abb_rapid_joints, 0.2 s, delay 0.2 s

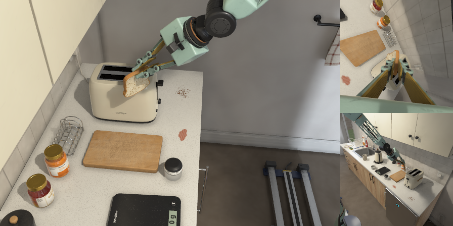R joints 17 25 116 -18 -8 -51, 885 -246 309, 70 -17 -69, 53 -53 66, 11. Torso joints 195. Camera 706 645 925, 7 -74 -66, -99 -10 2
MoveAbsJ [16.9,25.2,116.0,-18.2,-7.6,-51.3], vmax, fine, tool0;
g_MoveTo 11.4;
Set_torso [194.7];

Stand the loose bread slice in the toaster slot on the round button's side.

MoveAbsJ [17.5,27.2,105.1,-1.9,7.2,-51.4], vmax, fine, tool0;
g_MoveTo 11.2;
